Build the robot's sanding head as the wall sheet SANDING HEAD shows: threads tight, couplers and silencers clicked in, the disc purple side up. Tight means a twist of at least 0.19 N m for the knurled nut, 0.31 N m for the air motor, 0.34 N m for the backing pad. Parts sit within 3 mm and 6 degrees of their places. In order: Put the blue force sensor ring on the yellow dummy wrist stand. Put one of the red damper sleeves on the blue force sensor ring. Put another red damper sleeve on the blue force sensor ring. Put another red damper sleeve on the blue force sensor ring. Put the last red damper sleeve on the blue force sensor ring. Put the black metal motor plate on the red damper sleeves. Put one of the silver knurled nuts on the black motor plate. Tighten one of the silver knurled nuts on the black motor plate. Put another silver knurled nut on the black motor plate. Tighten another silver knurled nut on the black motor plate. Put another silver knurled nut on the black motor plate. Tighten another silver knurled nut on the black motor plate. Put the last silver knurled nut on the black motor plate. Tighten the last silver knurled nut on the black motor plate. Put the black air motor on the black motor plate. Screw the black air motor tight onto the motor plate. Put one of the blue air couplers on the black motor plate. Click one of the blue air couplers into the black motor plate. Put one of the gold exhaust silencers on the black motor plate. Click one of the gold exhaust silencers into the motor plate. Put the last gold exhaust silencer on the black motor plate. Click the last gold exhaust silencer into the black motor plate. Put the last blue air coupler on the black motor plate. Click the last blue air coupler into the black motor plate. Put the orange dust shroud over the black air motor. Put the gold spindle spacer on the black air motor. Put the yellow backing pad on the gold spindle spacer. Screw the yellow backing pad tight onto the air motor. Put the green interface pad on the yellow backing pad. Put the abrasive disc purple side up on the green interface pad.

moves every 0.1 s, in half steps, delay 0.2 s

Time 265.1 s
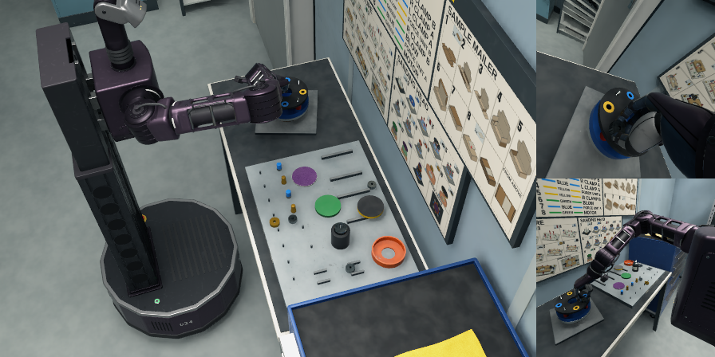C552 R483867620500600500548500588010t516526603i524554606m504544602r492536547l482535542e478792540

hold
hold
Rt505531483m500496498
R487498507500504502500
R487498507500516502500
R489498507500518502500
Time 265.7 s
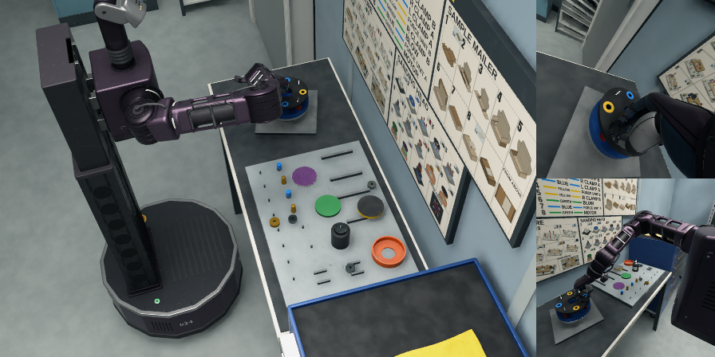C552 R483867620500600500549500587010t515527603i520554606m504544602r492536547l482535542e478793540

hold
R489500507
R489500507502500500500
Rt506531484i496475488m501496499
hold
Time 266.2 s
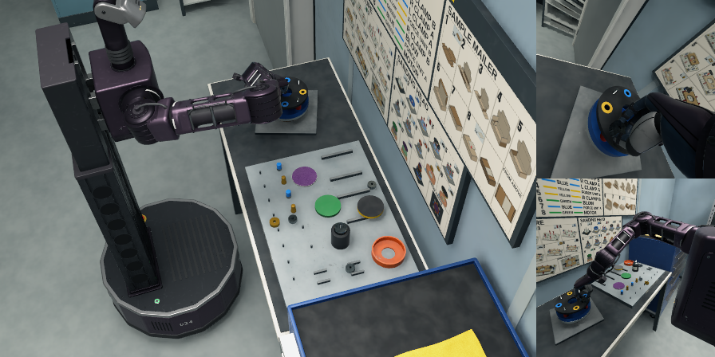C552 R483867620500600499556500583010t514527603i520554606m504545602r492536547l482535542e478794541

R489500507500502502500
R489500507500510502500
R487500507500518502500
R487500507500514502500
R489500507500506502500
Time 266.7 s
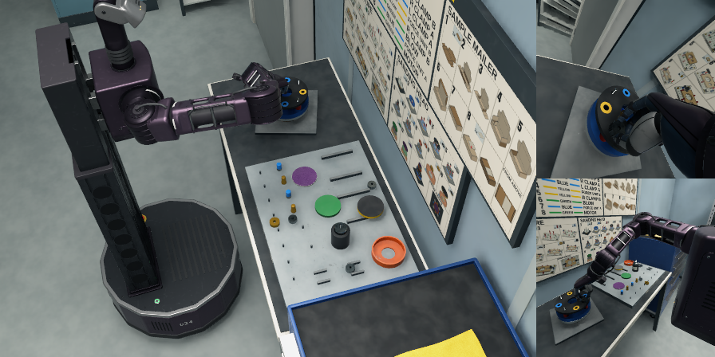C552 R483867620500600500561500580010t513527603i523553605m504545603r492536547l482535542e478795541

Ri493475487
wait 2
Rt504517494i496487495m500498499
Rt500501500i501500500m500500501
Rt500498500i501502500m500502500
Rt501497500i501504500m500504500
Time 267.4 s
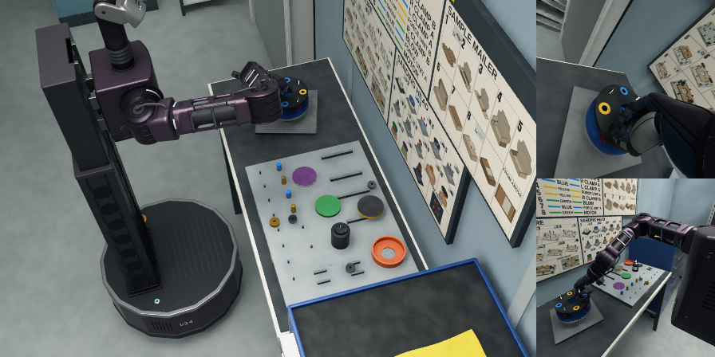C552 R483867620500600500565500576011t511526603i522553605m504546603r492536547l482535542e478795542

Rt502491500i500510500m500513501r500500501l500499501
Rt502490500i498508500m501516501r500498505l500499503
Rt502491501m501515501r500499504l500498505
Rt500497501i498501500m501505501l500500504
Rt500501501r500500502l500500501
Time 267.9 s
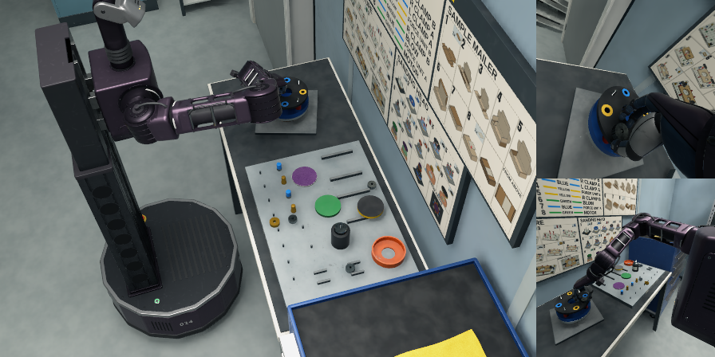C552 R482867621500600500564500577036t513515604i521563605m505563605r492534550l482534545e478795542

Rm500498500l500500501
Rt500502500r500500502l500500502
Rm500499500r500500502
Rr500499503l501499502
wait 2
Rt500505500i500494500m500495500
hold
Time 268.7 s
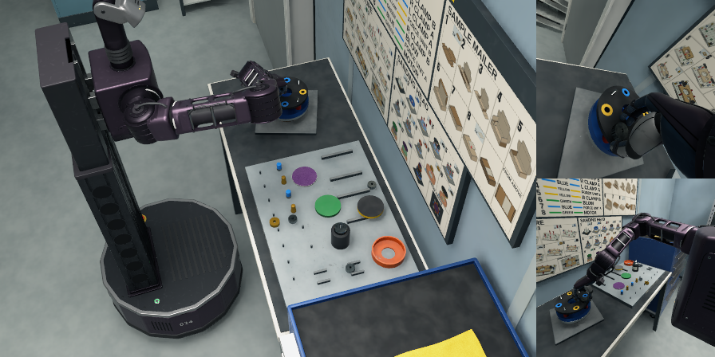C552 R482867621500600500564500577034t513516605i520563606m505563605r492533555l482533550e478795542

Rt500505500i500494500m500495500
Rt500505500i500494500m500495500
Rt499500500i500494500m500495500
Rt500499500i500494500m500495500
Ri499499500m500495500
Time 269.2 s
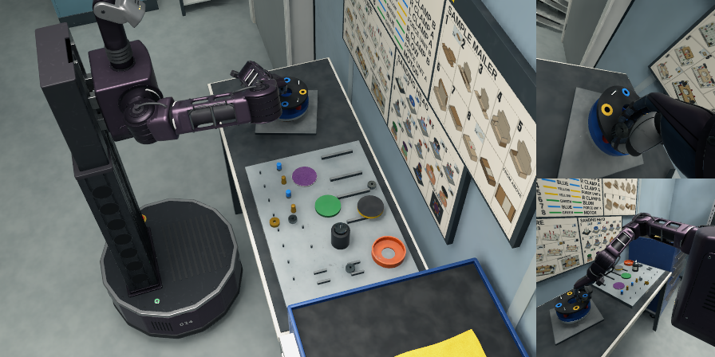C552 R482867621500600500564500577021t513521605i521555606m505555605r492533555l482533550e478795542

Rt500505499i499496499m500499499
Rt501514497i499493498m500497498r500501499l500500499
Rt502520494i498490496m500493496r500500497l500500498
Rt502515496i498491497m500494497l501500498
Rr500500498l501500498
Rm500494498r500500498l501500498
Rr500500498l500500498
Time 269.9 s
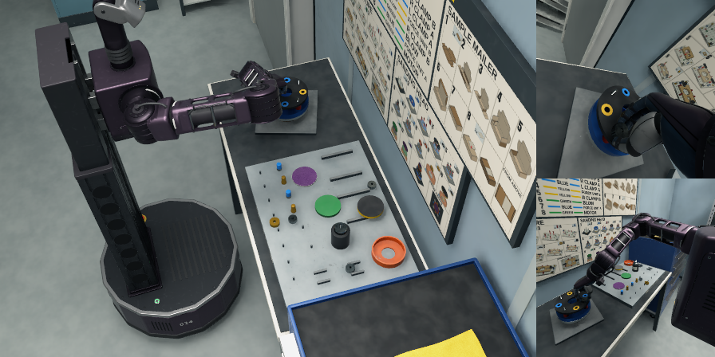C552 R482867621499600500564500577018t512522604i520553606m505553605r492533552l483533547e478795542

hold
R498498500500502500500r500500498l500500498
R498498500500510500500
R498500500500518500500
Rr500501498l500501499
R496498502500506500500
Rt503516496i499490497m500493497
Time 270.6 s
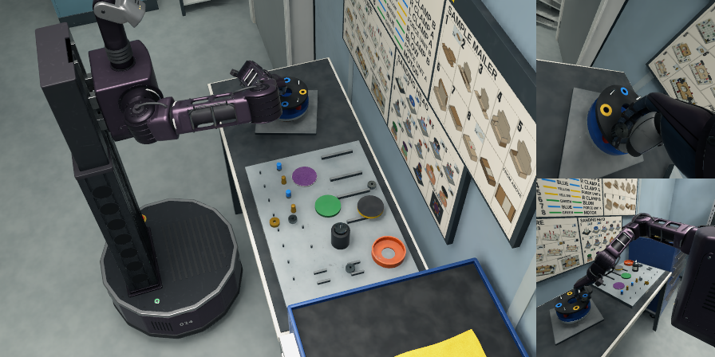C552 R482867621499600500569500572018t512522604i520553606m505553605r492533549l482533544e478796542

Rt504517495i498489497m499492497r499501499l500501499
Rt505519494i498488496m499491496
Rt504516495i498490496m499492496
Rt505518494i498489496r500501499l500501500
R496498500t505519494i498488496m500492497
Rt504513496i498491497m501495498
Rt504513497r500501500
Rt504515496i498489497m500494498
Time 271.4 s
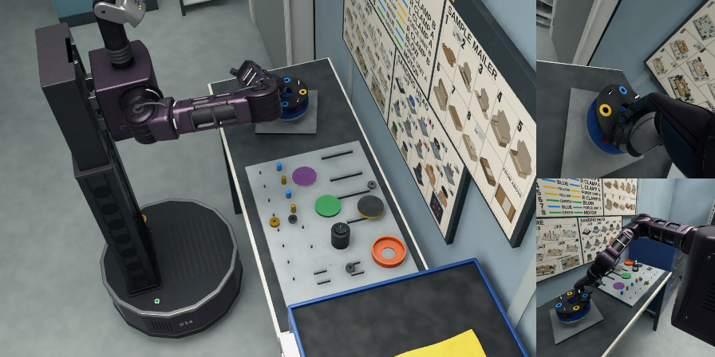C552 R482867621499600500571500571017t511523604i521553606m504552605r492536547l482535543e478796543

Rt504517495i498488496m500492497
Rt505519494i497487495m500491496
R496498502500506500500
R496498502500514500500
R496498502500516500500
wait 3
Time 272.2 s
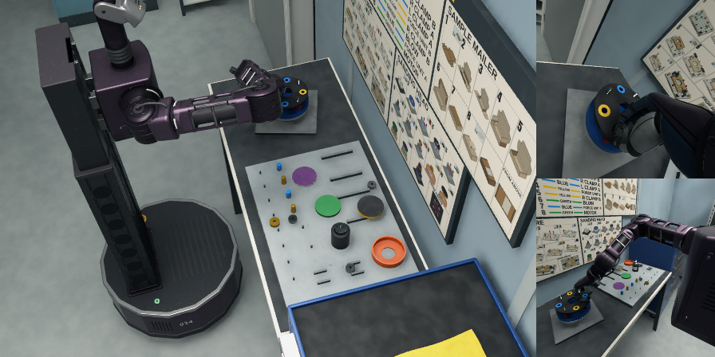C552 R482867621499600500576500565017t510523604i520553605m505553605r492536547l482535543e478796544

R496498502498512500500
R496498502498520500500
Rt508519494i498487496
R498498500500506500500
R498498500
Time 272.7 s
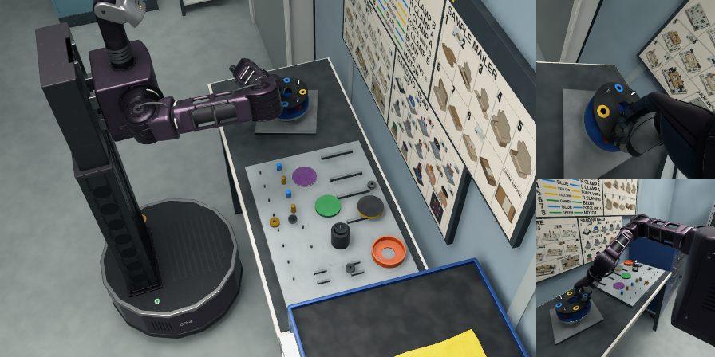C552 R481867621499600500581501559018t510523604i521553605m505553605r492536547l482535543e478797546

hold
hold
R498498500500510498500
R498498500500518498500
R498498502500516500500
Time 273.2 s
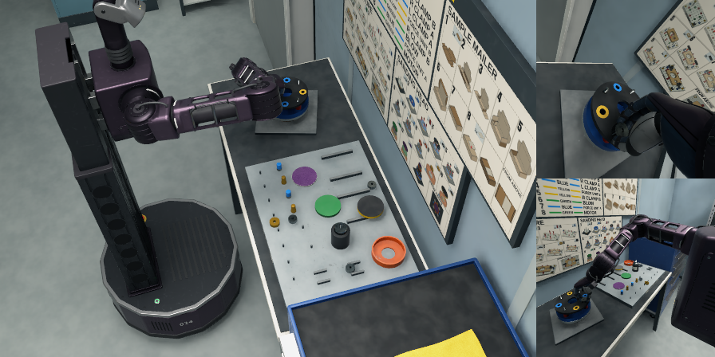C552 R481867621500600500583500556017t513523604i522553606m505553605r492536547l482535543e478797546

hold
R498498500
hold
hold
R498498500500510500500e497492512
R498498500500518500500e496484520
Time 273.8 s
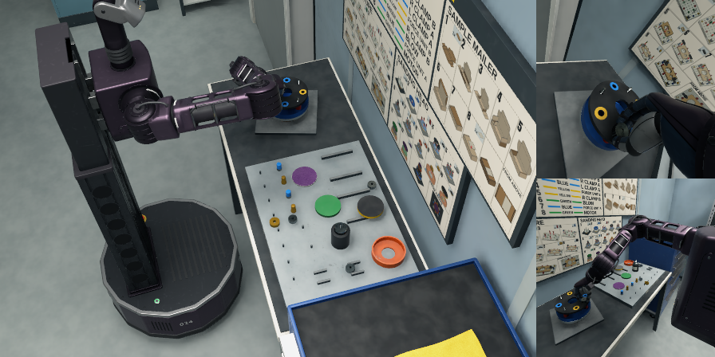C552 R481867621499600500586500550017t513523604i522552606m505553605r492536547l482535543e478797548

R498498500500516500500e497486518
hold
hold
hold
R498498500500510500500
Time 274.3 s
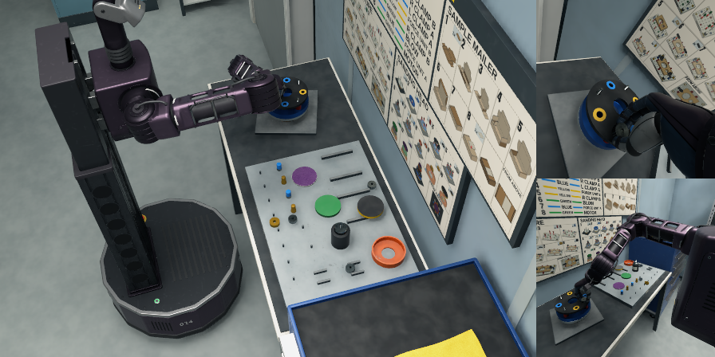C552 R481867621499600500591501542017t513523604i522552606m505553605r492536547l482535543e477795551

R498498500500518500500
R498498500500516500500
hold
hold
R498498500498510500500e495488516
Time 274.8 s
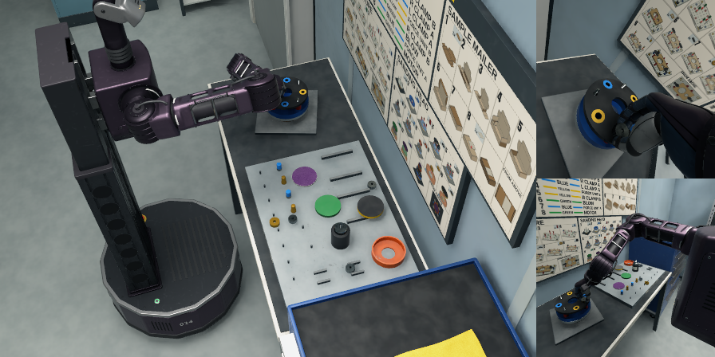C552 R481867621499600500594501535017t512523604i522552606m505553605r492536547l482535543e477796552

R496498500498518498500e492478525
R498498500500516498500e494482520
Re497492508
R498498498
hold
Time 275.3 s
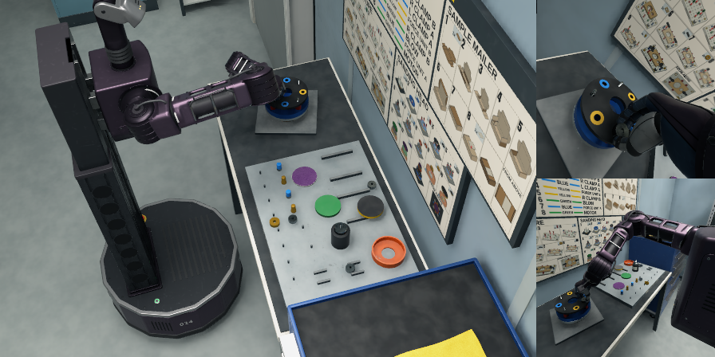C552 R481867621500600500597500526017t512523604i522552606m505553605r492536547l482535543e476793556

hold
R498498498500510500500e495488514
R498498498500518500500t508519494i496488496e490478525
R498498498498516500500
hold
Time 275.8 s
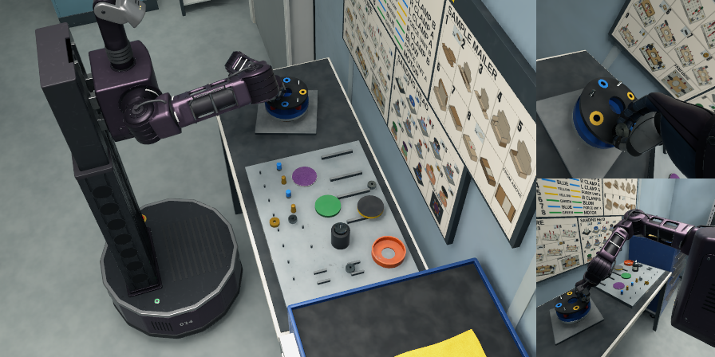C552 R481867621500600501598500521017t512523604i522552606m505553605r492536547l482535543e475791558

R498498498500502500500
hold
hold
R498500498500510500500e493488515
R498500498500518500500e488480525
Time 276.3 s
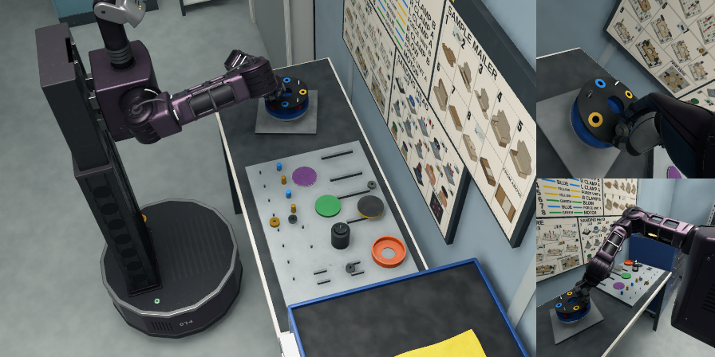C552 R481867620500600500598500518017t513523604i521553606m505553605r492536547l482535543e475790559

R498498498500516500500e490484521
hold
hold
hold
R498500498498510500500e493490515
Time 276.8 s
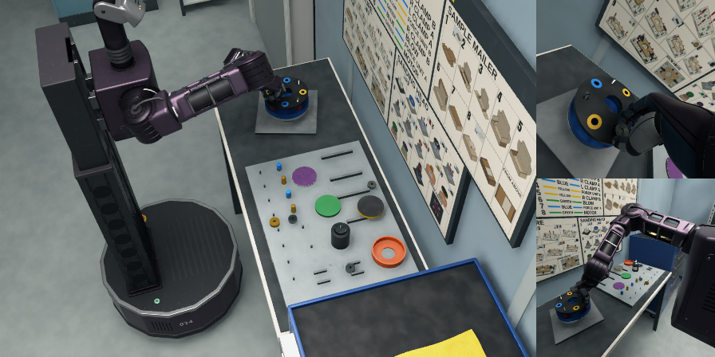C552 R481867620500600501600500510017t513523604i521552606m505553605r492536547l482535543e473787563

R498500498498520500500e486482525
Re488486521
R498498498500508500500
hold
hold
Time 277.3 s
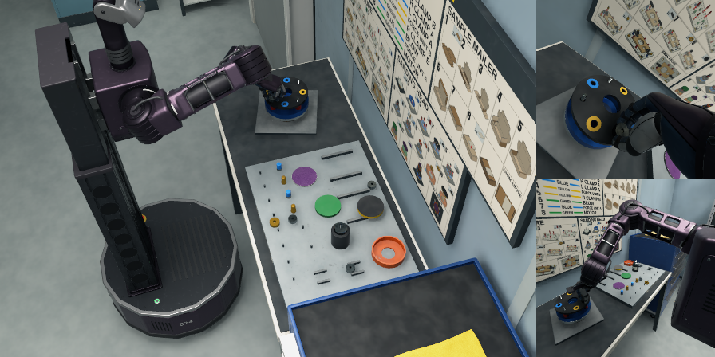C552 R481867621500600500600500501017t513523604i521552606m505553605r492536547l482535543e471784566

R496500498500510500500t505519494
R496500496500518500500e493494517
R498500496500516500500e491492515
hold
hold
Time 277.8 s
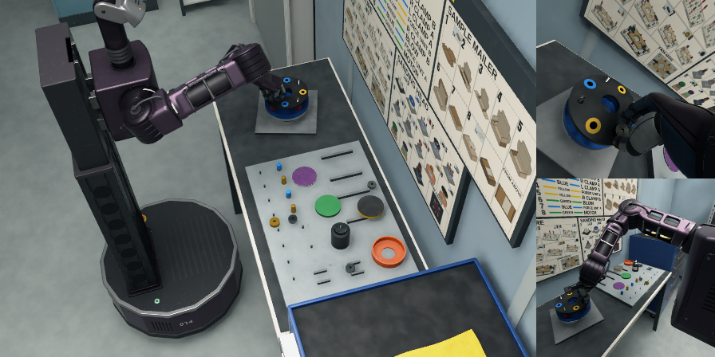C552 R481867621500600501600500493017t512523604i521552606m505553605r492536547l482535543e470784569

hold
R496498496498512500500
R496498496498520500500e503514506
R498500496500516500500
Rt508519494
